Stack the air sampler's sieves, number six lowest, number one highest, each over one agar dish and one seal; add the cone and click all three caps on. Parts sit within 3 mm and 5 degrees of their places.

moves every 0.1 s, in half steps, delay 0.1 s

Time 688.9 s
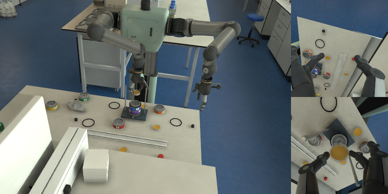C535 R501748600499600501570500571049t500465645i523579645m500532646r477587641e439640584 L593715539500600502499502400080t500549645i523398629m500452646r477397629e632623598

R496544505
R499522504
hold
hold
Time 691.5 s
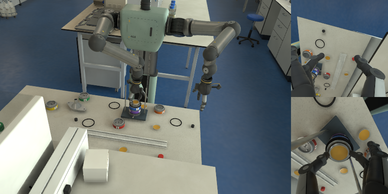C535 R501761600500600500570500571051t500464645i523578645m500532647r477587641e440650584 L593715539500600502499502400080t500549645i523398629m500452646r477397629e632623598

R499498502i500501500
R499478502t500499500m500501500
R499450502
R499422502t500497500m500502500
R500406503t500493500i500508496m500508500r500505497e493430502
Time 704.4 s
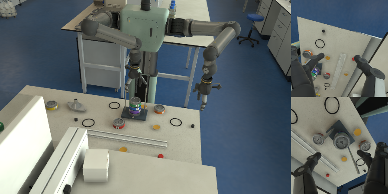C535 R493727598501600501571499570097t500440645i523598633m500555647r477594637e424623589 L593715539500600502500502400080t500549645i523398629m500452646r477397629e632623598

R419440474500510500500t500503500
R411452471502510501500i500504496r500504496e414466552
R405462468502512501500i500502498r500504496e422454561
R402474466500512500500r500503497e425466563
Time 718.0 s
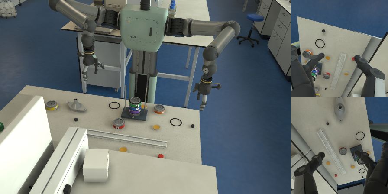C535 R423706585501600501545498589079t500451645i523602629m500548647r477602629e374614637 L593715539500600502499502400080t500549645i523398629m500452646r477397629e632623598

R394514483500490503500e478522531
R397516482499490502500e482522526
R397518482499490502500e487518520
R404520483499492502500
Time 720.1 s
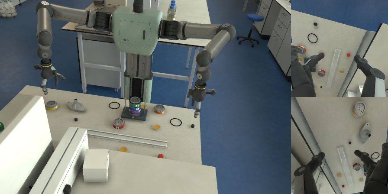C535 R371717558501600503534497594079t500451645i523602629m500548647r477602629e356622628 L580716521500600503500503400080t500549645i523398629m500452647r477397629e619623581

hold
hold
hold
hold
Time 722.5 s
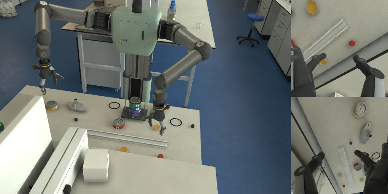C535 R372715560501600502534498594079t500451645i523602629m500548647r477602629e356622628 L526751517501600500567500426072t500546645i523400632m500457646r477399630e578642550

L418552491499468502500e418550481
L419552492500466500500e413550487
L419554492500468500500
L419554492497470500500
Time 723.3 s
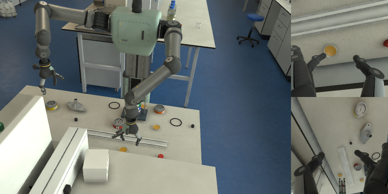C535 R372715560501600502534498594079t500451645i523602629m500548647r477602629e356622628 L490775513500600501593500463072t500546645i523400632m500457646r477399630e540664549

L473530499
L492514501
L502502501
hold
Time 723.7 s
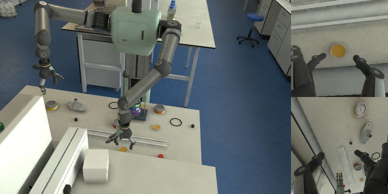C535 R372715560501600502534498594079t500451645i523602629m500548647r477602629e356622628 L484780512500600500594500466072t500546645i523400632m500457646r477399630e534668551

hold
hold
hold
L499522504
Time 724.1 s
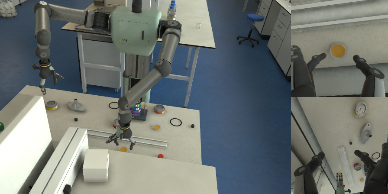C535 R372715560501600502534498594079t500451645i523602629m500548647r477602629e356622628 L484780512500600500594500466072t500546645i523400632m500457646r477399630e534668551

L495542506t500498500i500497497m500502500
L495538506t500495500m500505500
L500520503t500491500m500509500
Lt500489500i500497497m500511500
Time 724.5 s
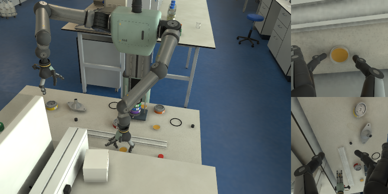C535 R372715560501600502534498594079t500451645i523602629m500548647r477602629e356622628 L483788513500600500594500466064t500542645i523400632m500461647r477399630e530673554

L503500502t500488500m500512500
Lt500488500i500497497m500512500
Lt500499500m500502500
Lt500496499i500498498m500509498r500501500
Lt500492498i500502501m500516496r500504503
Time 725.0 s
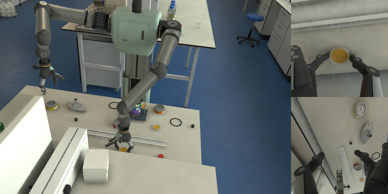C535 R372715560501600502534498594079t500451645i523602629m500548647r477602629e356622628 L483788513500600500594500466051t500536645i523401633m500467647r477399631e529674555

Lt500489497i500505504m500518495r500506505
Lt500488498i500505504m500518496r500506504
R503498502 Li500504503r500504503
Lt500488498i500503502m500518496r500503502
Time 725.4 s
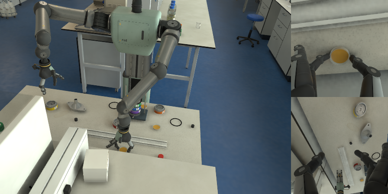C535 R372715560501600502534498594079t500451645i523602629m500548647r477602629e356622628 L483788513500600500594500466049t500535645i523408638m500468646r477409638e529674555

hold
L506498502
Li500502501r500499499
hold
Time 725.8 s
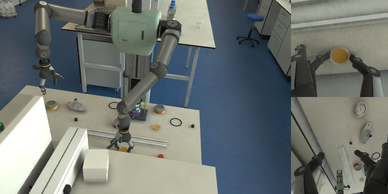C535 R372715560501600502534498594079t500451645i523602629m500548647r477602629e356622628 L484788513500600500594500466049t500535645i523411640m500468647r477413641e530674554

Li500503502
Li500504502r500497498
L501486506
L500464510
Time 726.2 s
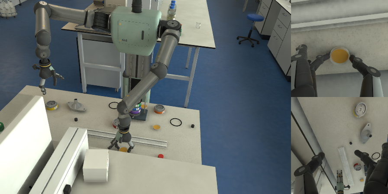C535 R372715560501600502534498594079t500451645i523602629m500548647r477602629e356622628 L484788513500600500594500466049t500535645i523415642m500468647r477415643e530673554

L498438519501506498500i500503501
L494420531501516498500e530440478
L489410543500526500500i500504502e533432478
L488408551500530500500i500504502e525436481
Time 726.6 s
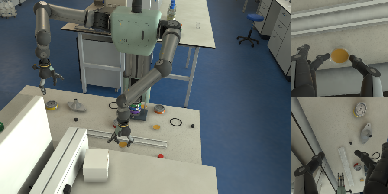C535 R372715560501600502534498594079t500451645i523602629m500548647r477602629e356622628 L482774517500600500591499458049t500535645i523419644m500468647r477415642e539661549

L486408553501534498500e514438488
L485408554503536500500e513440493
L484410556502536501500e508440493
L485412557502536501500
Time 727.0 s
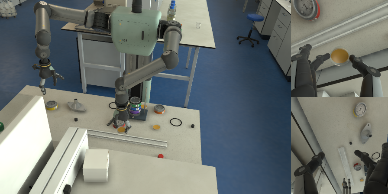C535 R372715560501600502534498594079t500451645i523602629m500548647r477602629e356622628 L479754529500600500577500436049t500535645i523422645m500468647r477415642e543647546

L485410557501536498500
L484410556501536498500e488426506
L482410555502534501500e487416510
L485418552502528501500
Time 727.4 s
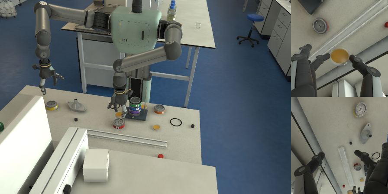C535 R372715560501600502534498594079t500451645i523602629m500548647r477602629e356622628 L475734541500600499556499417049t500535645i523422645m500468647r477414642e543630547

L489432543500520500500e491448511
L494450531501512498500e487450513
L497468520e489462511
L500486510e493482505
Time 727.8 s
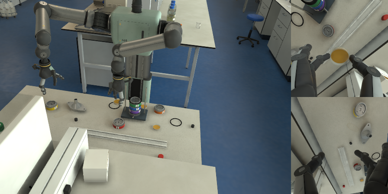C535 R372715560501600502534498594079t500451645i523602629m500548647r477602629e356622628 L473721550501600499545499411049t500535645i523422645m500468647r477414642e541620550

hold
hold
hold
hold
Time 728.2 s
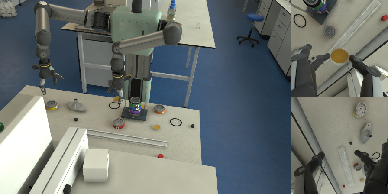C535 R372715560501600502534498594079t500451645i523602629m500548647r477602629e356622628 L473721550501600500545499411049t500535645i523422645m500468647r477414642e541619550

hold
L502498501
L500498500
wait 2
L503498502
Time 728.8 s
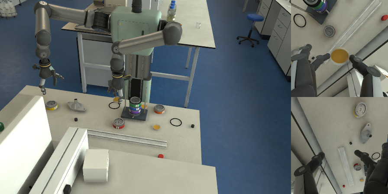C535 R372715560501600502534498594079t500451645i523602629m500548647r477602629e356622628 L473721550501600500545499411049t500535645i523422645m500468647r477414642e540619550

hold
B494502500
B482506500
B469510500
B458513500
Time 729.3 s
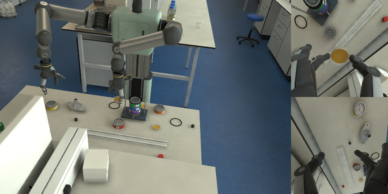C535 R374716565501600503534497594079t500451645i523602629m500548647r477602629e359622635 L475721555501600500545500411049t500535645i523422645m500468647r477414642e544619557

B450516500
L507496508499500502500 B444518501
B442519501
B443519500
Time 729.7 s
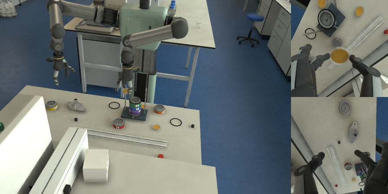C535 R388715589501600502534498594079t500451645i523602629m500548647r477602629e371622657 L489720579500600499545499411049t500535645i523422645m500468647r477414642e557619579

B448517500
B454515500
B463512501
B473508500
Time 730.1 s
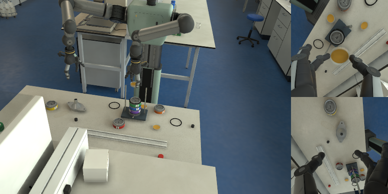C535 R398715608501600502534498594079t500451645i523602629m500548647r477602629e382622675 L499720598500600499545499411049t500535645i523422645m500468647r477414642e566619598

B486504500
hold
hold
hold
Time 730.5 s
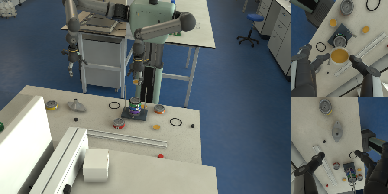C535 R399715611501600502534498594079t500451645i523602629m500548647r477602629e383622678 L500721600500600500545500411049t500535645i523422645m500468647r477414642e568620601

hold
hold
hold
hold
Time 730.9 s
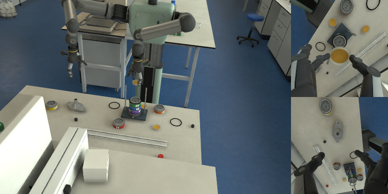C535 R399715611501600502534498594079t500451645i523602629m500548647r477602629e383622679 L500720601500600500545499411049t500535645i523422645m500468647r477414642e568619601

hold
hold
L503502500
L503518502
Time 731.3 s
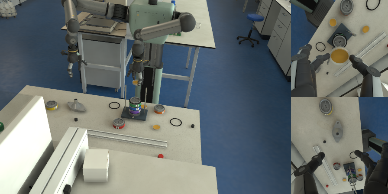C535 R399715610501600502534498594079t500451645i523602629m500548647r477602629e383622678 L500721600500600500545500411049t500535645i523422645m500468647r477414642e568619601

L503540502
L503562502
L504576498500502500500
L503578500
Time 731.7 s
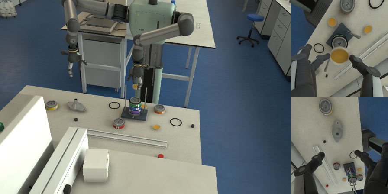C535 R399715611501600502534498594079t500451645i523602629m500548647r477602629e383622678 L500734600500600500545500410049t500535645i523422645m500468647r477414642e566628599

L503570500
L503554500
L503536502
L503516502e492508501
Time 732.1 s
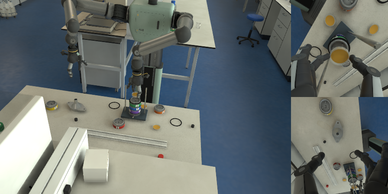C535 R399715611501600502534498594079t500451645i523602629m500548647r477602629e383622678 L500746600500600500544500410049t500535645i523422645m500468647r477414642e564636599

L503504502
hold
hold
L500508503
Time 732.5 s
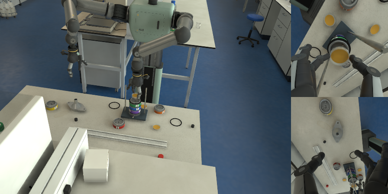C535 R399715611501600502534498594079t500451645i523602629m500548647r477602629e383622678 L500747600500600500544500410049t500535645i523422645m500468647r477414642e563636599

L498518506
L501524506
L502524504
L503522502
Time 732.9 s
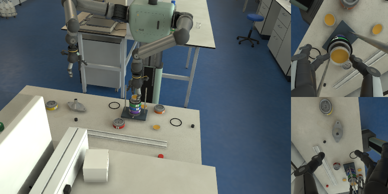C535 R399715611501600502534498594079t500451645i523602629m500548647r477602629e383622678 L499752600500600500544500410049t500535645i523422645m500468647r477414642e562640599

L502516501
hold
L503500502
hold
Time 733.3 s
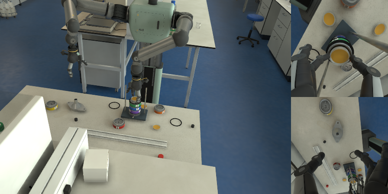C535 R399715611501600502534498594079t500451645i523602629m500548647r477602629e383622678 L499754600500600500544500410049t500535645i523422645m500468647r477414642e562641599

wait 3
L502500501t500494499m500509498r500499499
R500500503t500498500m500502500 Lt500501500m500501500r500499500
R488514503497502500500t500495500m500505500 L503500502m500499500
R472534503496506502500t500491500m500508500 L503496502r500499499
R456552504496510502500t500490500m500509500 L503476502t500501500m500499500
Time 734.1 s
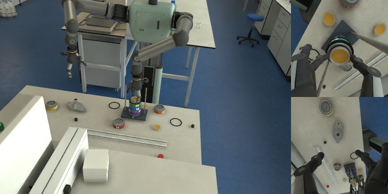C535 R396719611500600500536500593088t500447645i523602629m500552647r477602629e382624679 L500754600500600500544500410053t500537645i523422645m500466647r477414642e562641599

R443566504499512502500m500507500e494538495 L502452501i500498499m500499500
R436572503500512500500e495548491 L502428501t500505500i500497499m500494500
R435576502500514500500e496550489 L504412501t500507500i500487493m500492500r500491494
R433578504499516502500e498552486 L517406498t500505500i500484490m500494500r500488491
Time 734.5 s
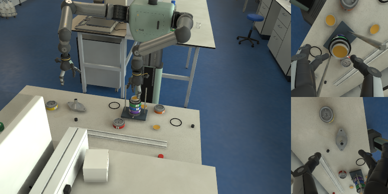C535 R382735611501600501545499589101t500440645i523602629m500559647r477602629e381634679 L500740600500600500544500410061t500540645i523417643m500462647r477412641e565632599

R433576504499516502500e502552481 L531408496500502500500t500501500i500484489m500499500r500489492
R432578502499516502500 L549412493502506501500t500502500i500488491m500498500r500491493
R435576502499516502500 L566422488502510501500t500505500i500492493m500494500r500494495e565444511
R436574500498516503500 L578432482500510500500t500507500i500495496m500492500
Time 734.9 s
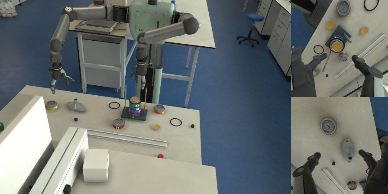C535 R366753611501600501556499583101t500440645i523602629m500559647r477602629e382644674 L509721598499600500540500409068t500543645i523401632m500458647r477399631e578619601

R436574500498514503500e518558458 L586442481501510498500m500494500r500499499
R440572501499512502500 L590450482501512498500t500504500i500498499r500497497
R449566503499510502500 L593456479500514500500
R464552500 L597462480500512500500
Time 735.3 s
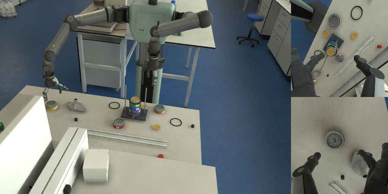C535 R353770610500600501564499577101t500440645i523602629m500559647r477602629e387656665 L528710593500600500532500405079t500549645i523397629m500452647r477400631e598611605

R482536501 L600468480500512500500e579482532
R493518502 L603476479500514500500
L603484479500514500500
L603492479501512498500
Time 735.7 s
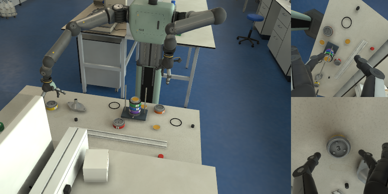C535 R350775610500600500564500577101t500440645i523602629m500559647r477602629e390661661 L550705588499600500522500402079t500549645i523398629m500452647r477400631e617610613

L603498479501512498500
L601506478500512500500e561512535
L601510478498512499500e556512536
L604512478498512499500e551518535
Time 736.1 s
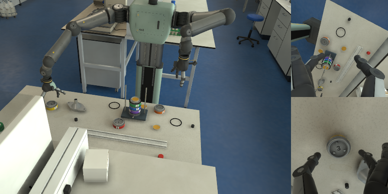C535 R350775610500600500564500577101t500440645i523602629m500559647r477602629e390661661 L572706583499600500513500401079t500549645i523398629m500452647r477400631e632612622

L603514479500512500500e550524534
L603516479500512500500e542522531
L600518480498512499500
L590520482498510499500
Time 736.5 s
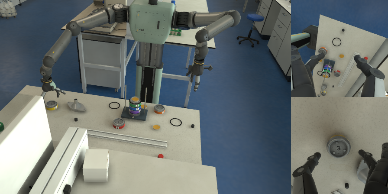C535 R350775610500600500564500577101t500440645i523602629m500559647r477602629e390661661 L594709577499600500503500400079t500549645i523398629m500452647r477400631e643618630

L582522483498506499500
L560522489
L536520493
L517512498
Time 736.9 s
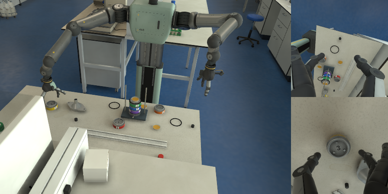C535 R350775610500600500564500577101t500440645i523602629m500559647r477602629e390661661 L607714574499600500500500400079t500549645i523398629m500452647r477400631e647622633

hold
hold
L500498503500502500500
hold
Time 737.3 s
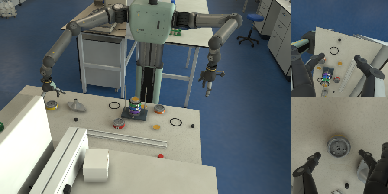C535 R350775610500600500564500577101t500440645i523602629m500559647r477602629e390661661 L608715574500600500500500400079t500549645i523398629m500452647r477400631e647622633

L500498503500500500500
hold
R500494503
R500474503
R500452503
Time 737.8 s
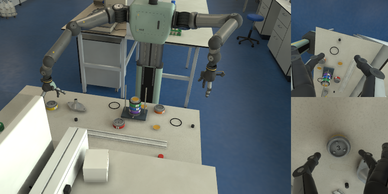C535 R350773610500600500564500577101t500440645i523602629m500559647r477602629e389659662 L608715574500600500500500400079t500549645i523398629m500452647r477400631e647622633

R502428504
R503410502
R503398502501500498500
R503394502
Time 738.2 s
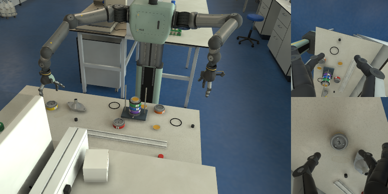C535 R350755610500600500564501577101t500440645i523602629m500559647r477602629e384648669 L608715574500600500500500400079t500549645i523398629m500452647r477400631e647622633

R502394501 L502500501
R502396501
R503402502
R503412502
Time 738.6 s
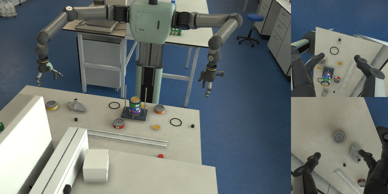C535 R350732610500600500564500577101t500440645i523602629m500559647r477602629e382638674 L608715574500600500500500400079t500549645i523398629m500452647r477400631e647622633

R502432501
R502454501
R502474501
hold
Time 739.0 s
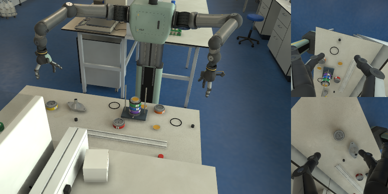C535 R350721610500600500564500577101t500440645i523602629m500559647r477602629e382634675 L608715574500600500500500400079t500549645i523398629m500452647r477400631e647622633

hold
hold
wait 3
R503498502
hold
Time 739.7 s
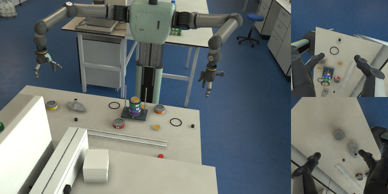C535 R350721610500600500564500577101t500440645i523602629m500559647r477602629e382634675 L608715574500600500500500400079t500549645i523398629m500452647r477400631e647622633

R502498504
hold
hold
B498496500
